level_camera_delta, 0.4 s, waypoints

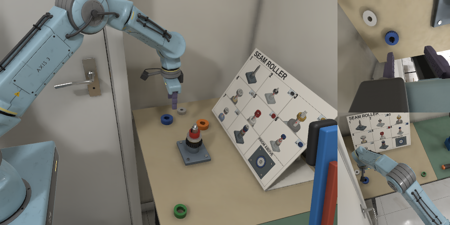R 7 543 835, 0 100 0, 20 0 -98, 60. Base. Camera 668, 0 60 80, 100 0 0

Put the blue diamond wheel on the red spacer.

R483548531500502500500 B500500500
